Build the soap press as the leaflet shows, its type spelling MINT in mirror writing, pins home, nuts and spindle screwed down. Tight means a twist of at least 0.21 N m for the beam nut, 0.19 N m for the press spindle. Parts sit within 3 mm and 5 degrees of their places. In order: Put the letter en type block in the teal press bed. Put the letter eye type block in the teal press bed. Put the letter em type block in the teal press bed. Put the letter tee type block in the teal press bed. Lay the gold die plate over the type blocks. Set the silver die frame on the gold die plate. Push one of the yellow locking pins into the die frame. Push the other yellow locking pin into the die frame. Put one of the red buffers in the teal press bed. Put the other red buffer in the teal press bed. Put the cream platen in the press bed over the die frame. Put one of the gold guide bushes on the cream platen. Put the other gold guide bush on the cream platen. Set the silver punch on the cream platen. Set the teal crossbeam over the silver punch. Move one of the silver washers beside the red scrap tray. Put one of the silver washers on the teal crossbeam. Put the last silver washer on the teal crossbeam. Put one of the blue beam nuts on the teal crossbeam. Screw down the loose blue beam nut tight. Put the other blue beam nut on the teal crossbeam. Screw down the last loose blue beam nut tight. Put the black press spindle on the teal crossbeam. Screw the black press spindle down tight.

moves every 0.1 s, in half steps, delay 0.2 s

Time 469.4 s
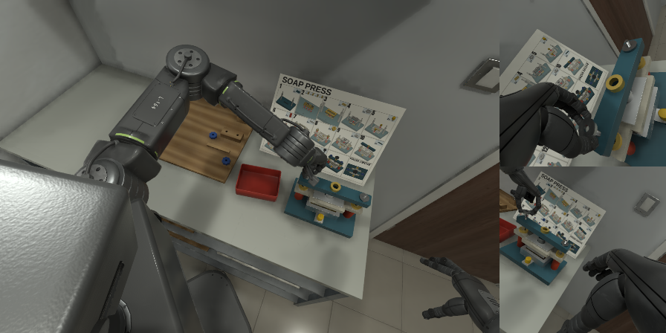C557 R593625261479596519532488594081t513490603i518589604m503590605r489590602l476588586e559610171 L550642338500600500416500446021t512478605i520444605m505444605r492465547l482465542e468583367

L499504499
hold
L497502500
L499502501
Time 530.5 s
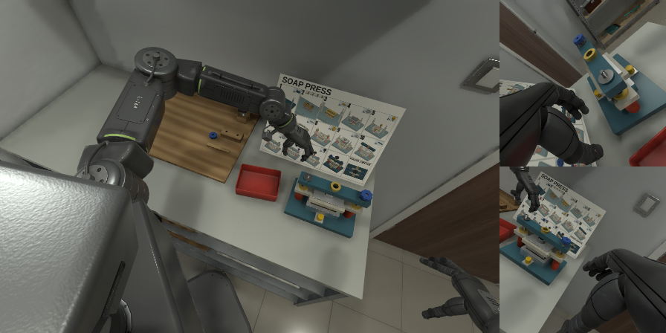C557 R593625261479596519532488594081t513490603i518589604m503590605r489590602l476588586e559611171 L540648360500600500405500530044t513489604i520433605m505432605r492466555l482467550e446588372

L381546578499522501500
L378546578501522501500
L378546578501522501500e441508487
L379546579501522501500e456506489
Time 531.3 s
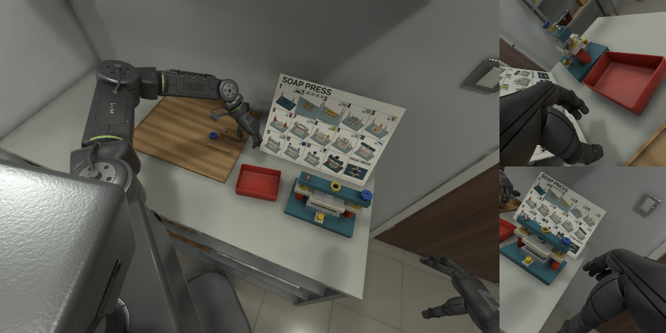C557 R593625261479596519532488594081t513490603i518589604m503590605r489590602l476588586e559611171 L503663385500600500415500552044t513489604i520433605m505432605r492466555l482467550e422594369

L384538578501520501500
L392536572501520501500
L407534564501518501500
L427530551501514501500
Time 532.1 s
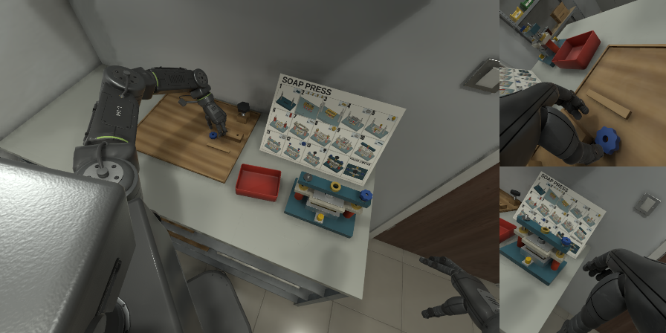C557 R593625261479596519532488594081t513490603i518589604m503590605r489590602l476588586e559611171 L473675408500600499426500568044t513489604i520433605m505432605r492466555l482467550e424598369

hold
hold
hold
hold
hold
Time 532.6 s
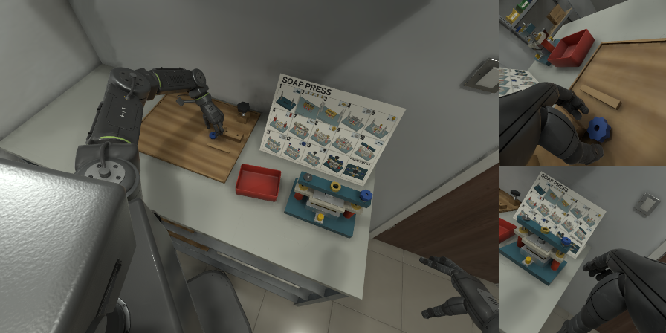C557 R593625261479596519532488594081t513490603i518589604m503590605r489590602l476588586e559611171 L471677409500600500428500569044t513489604i520433605m505432605r492466555l482467550e426599370

L502498496
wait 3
L496508490501498499500
L493518484
L493526484
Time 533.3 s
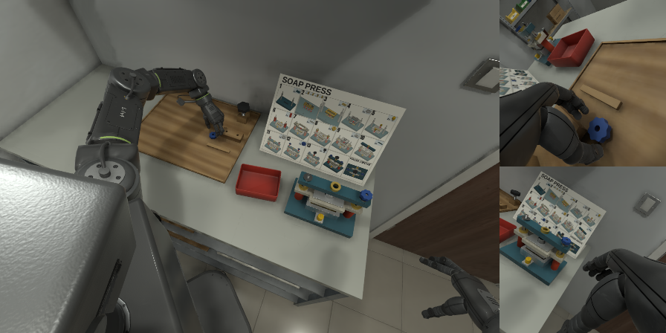C557 R593625261479596519532488594081t513490603i518589604m503590605r489590602l476588586e559611171 L471677409500600500428500569044t513489604i520433605m505432605r492466555l482467550e426599370

L493524490t500497500i500503500m500502500
L497518494t500491500i500508500m500508500
Lt500488500i500512500m500512500
L500504497t500489500i500511500m500511500
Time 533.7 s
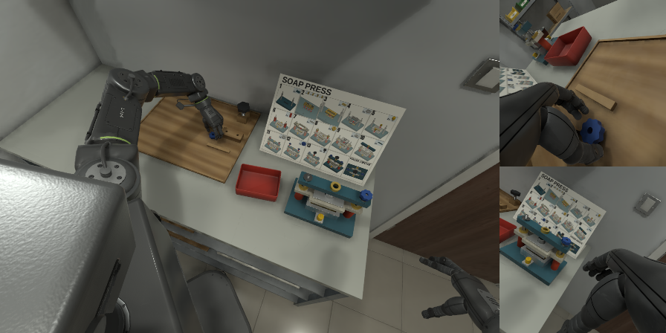C557 R593625261479596519532488594081t513490603i518589604m503590605r489590602l476588586e559611171 L470680408500600500427500569043t513489604i520434605m505433605r492466555l482467550e425600369

Lt500498500i500501500m500500499
Lt500492498i499501499m500501499r500500499l500500498
Lt501485496i499504498m500504498r500500497
Lt501485496i499506498m500506498
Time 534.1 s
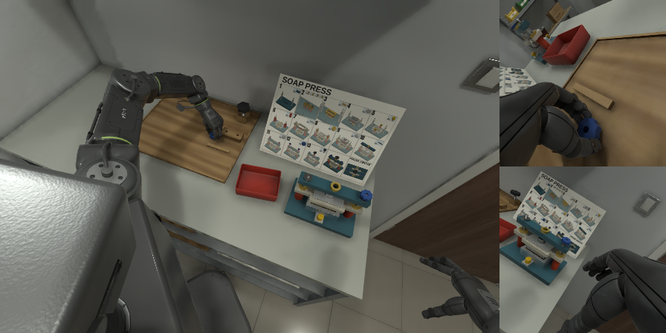C557 R593625261479596519532488594081t513490603i518589604m503590605r489590602l476588586e559611171 L470681407500600501427500569028t513482605i520442606m505440605r492466555l482467550e425600369

Lt501484496i499510498m500510498l501500498
Lt501485496r500500498
L500486497r500500498l501500498
L500472497500496500500m499509497r500500498l500500498
L509444492500490500500
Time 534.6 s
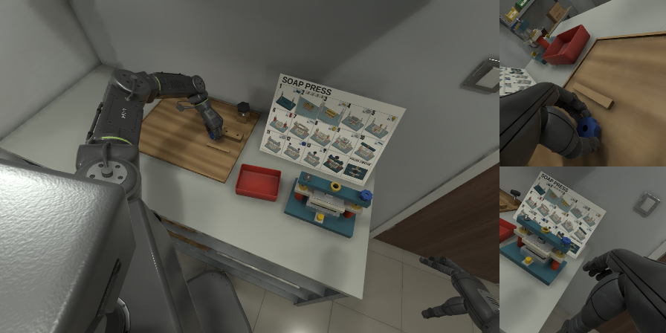C557 R593625261479596519532488594081t513490603i518589604m503590605r489590602l476588586e559611171 L470681407500600500427500569026t513479604i520442605m506441605r492466552l483467547e425600369

L522422485500482500500i499508498r500500498l500500498
L547404471500470500500
L575400459499460499500
L600408451499454499500m500508497r500499498l500499499
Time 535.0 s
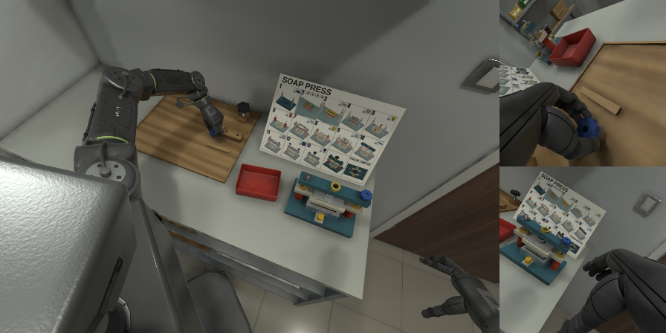C557 R593625262479596519532489594081t513490603i518589604m503590605r489590602l476588586e559611171 L472675407500600501424500566025t513480604i520443605m505441605r492466550l482467545e421598369

L617420446499450499500
L629430444500450497500
L633438442500450497500
L636440440500450497500r499499499l500499499
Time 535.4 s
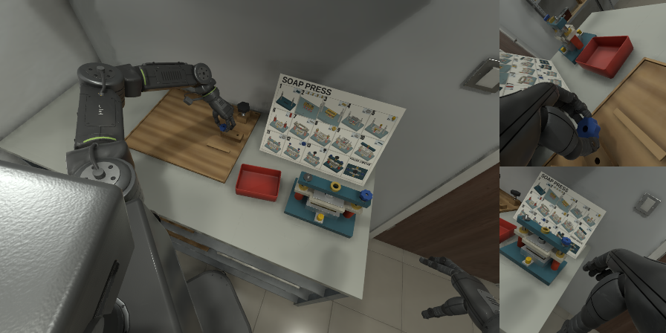C557 R593625261479596519532488594081t513490603i518589604m503590605r489590602l476588586e559611171 L485661400499600500412499547025t513480604i520443605m505441605r492465548l482466544e414594367

Re500500500 L636442437500452497500e549490517
L635444435500454497500e560486520
L633444431500454497500
L628448425500454497500
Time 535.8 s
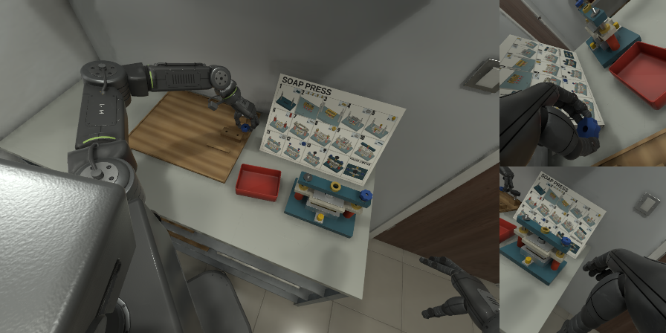C557 R593625261479596519532488594081t513490603i518589604m503590605r489590602l476588586e559611171 L506652392499600500402499522025t513480604i520443605m505441605r491465547l482465543e418593368

L624450418500452497500
L615456407500450497500
L609460394500448497500e600476509
L596466381500446497500e609474504
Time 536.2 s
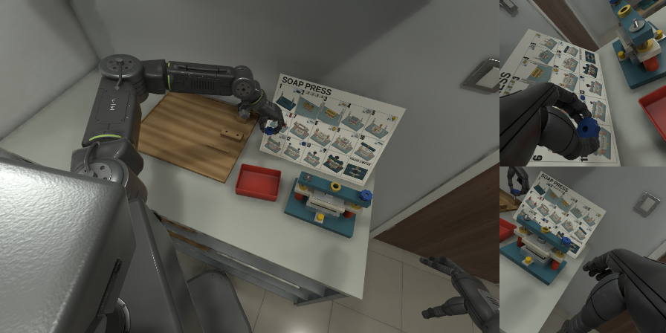C557 R593625261479596519532488594081t513490603i518589604m503590605r489590602l476588586e559610171 L526644381499600500400499498025t513480604i520443605m505441605r491464547l482465543e430591371

L582470372500446497500e616474497
L568474366500446497500e616480491
L556478364502446496500e622482483
L543486374502452496500e618478476
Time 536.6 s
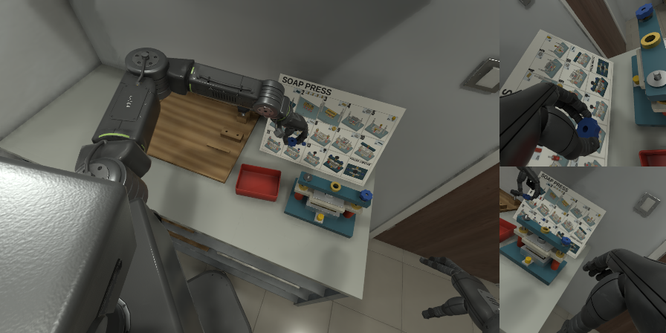C557 R593625261479596519532488594081t513490603i518589604m503590605r489590602l476588586e559610171 L542639363499600500405499470025t513480604i520443605m505441605r491464547l482465543e446587372

L532496392500458497500e605468471
L520508423500470497500e580468474
L510518455500482500500e553476480
L502518479
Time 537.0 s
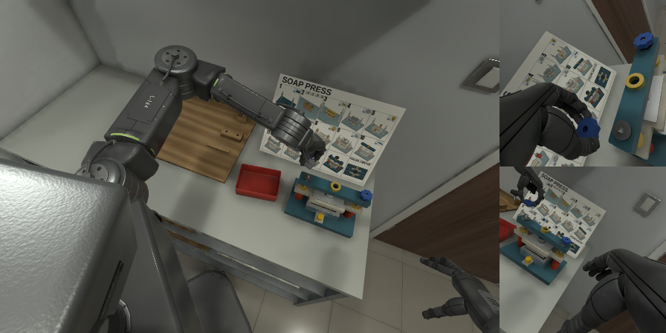C557 R593625261479596519532488594081t513490603i518589604m503590605r489590602l476588586e559611171 L549637344500600501416500446025t513480604i520443605m505441605r491464547l482465543e463583369

hold
hold
hold
hold
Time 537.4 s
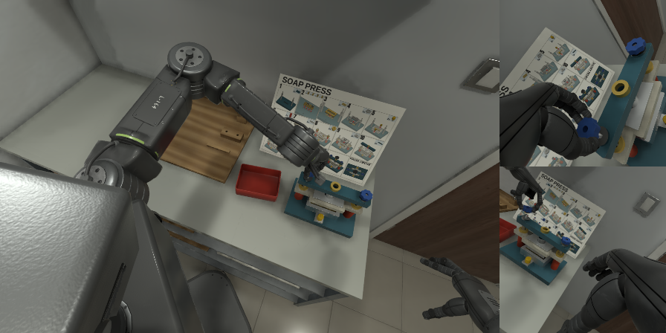C557 R593625261479596519532488594081t513490603i518589604m503590605r489590602l476588586e559611171 L551639338500600501420501440025t513480604i520443605m505441605r491464547l482465543e470581366

hold
hold
hold
L496498501
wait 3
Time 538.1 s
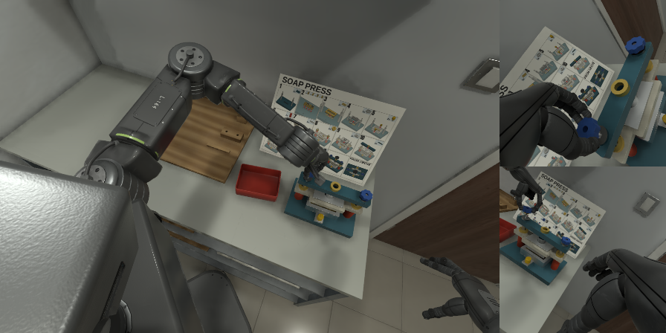C557 R593625261479596519532488594081t513490603i518589604m503590605r489590602l476588586e559611171 L551639338500600501420500440025t513480604i520443605m505441605r491464547l482465543e470581366

L497500500
L497502500
L497506500e507494496
L499506499e507488496
L500506500e509486495
L500506500e507492496
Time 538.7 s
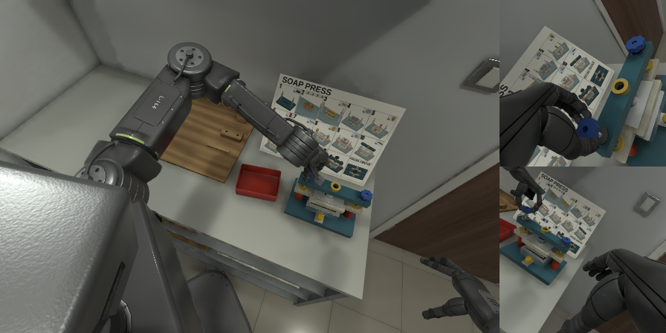C557 R593625261479596519532488594081t513490603i518589604m503590605r489590602l476588586e559611171 L551640338500600500420500440025t513480604i520443605m505441605r491464547l482465543e470581366

L497504500e507498496
L497506500e506500497
hold
L497504500
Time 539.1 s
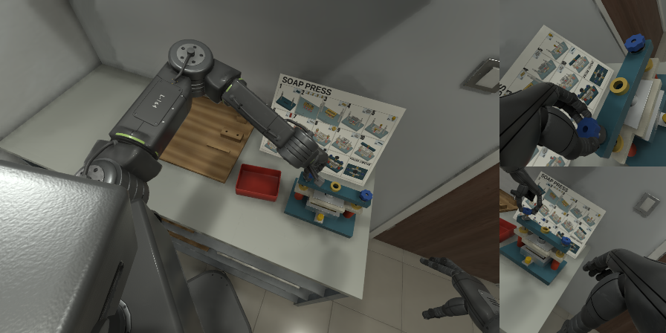C557 R593625261479596519532488594081t513490603i518589604m503590605r489590602l476588586e559611171 L551641338500600501420500440025t513480604i520443605m505441605r491464547l482465543e470579366

L497506500
L499508499
L499508499
L499508499
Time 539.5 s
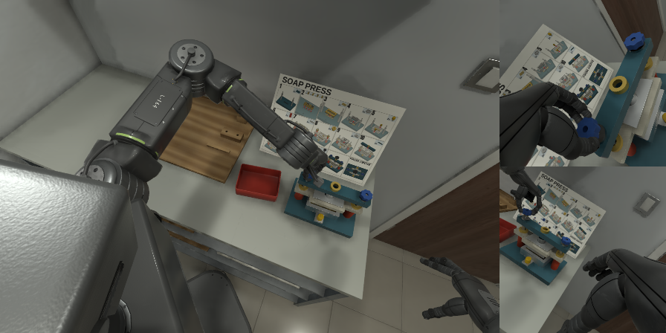C557 R593625261479596519532488594081t513490603i518589604m503590605r489590602l476588586e559611171 L551642338500600501420500440025t513480604i520443605m505441605r491464547l482465543e471579366

L499508499
hold
hold
hold
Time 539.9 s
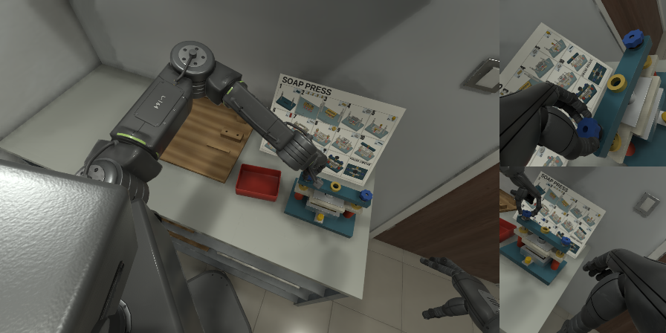C557 R593625261479596519532488594081t513490603i518589604m503590605r489590602l476588586e559611171 L551643338500600501420500440025t513480604i520443605m505441605r491464547l482465543e471580366

L497504500500542500500t501482495i498509498m500509497r500499500
L496504501500584500500t502480494i498510497m500510497
L494504503500620500500e430502522
L494504503499636501500
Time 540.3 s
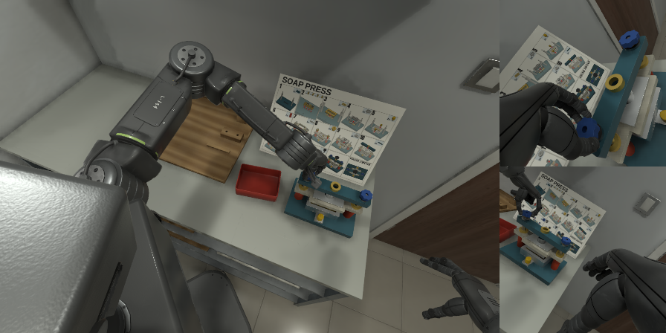C557 R593625261479596519532488594081t513490603i518589604m503590605r489590602l476588586e559611171 L551644338500600501415500447025t513480604i520443605m505441605r491464547l482465543e470580366

L496502504499638499500t501480494
L496502504497634497500
L498502504497634494500
L498502504496636496500
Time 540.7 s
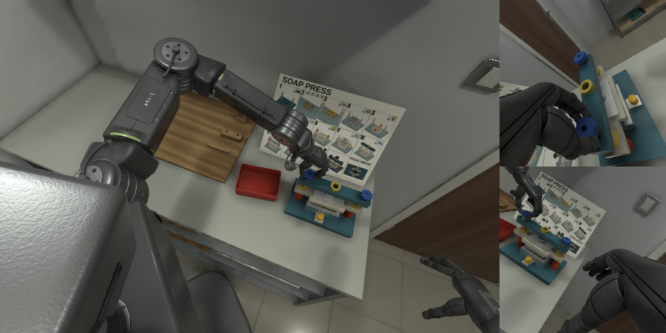C557 R593625261479596519532488594081t513490603i518589604m503590605r489590602l476588586e559611171 L550644338497600501401497515025t513479604i520443605m505441605r491464547l482465543e462580369

L498502504496642496500
L499502501494644497500e580550476
L499502501494632497500
L499502501493616498500t498481494e590520464
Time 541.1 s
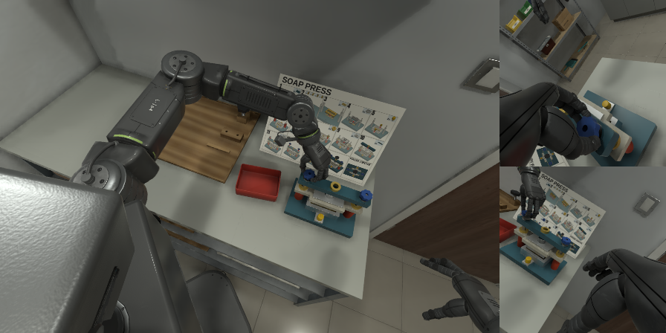C557 R593625261480596519532488594081t513490603i518589604m503590605r489590602l476588586e559611171 L550644338499600502436498576025t515479604i520442605m505441605r491464547l482465543e464587369

Re501500501 L499504499496602498500t498482494e592488457
L500502500497576500500t499491498i499505499m500505499e577468459
L500502500500544500500t501500500i500499500m500499500
L500502500500490500500t501500500i500498500e500472497
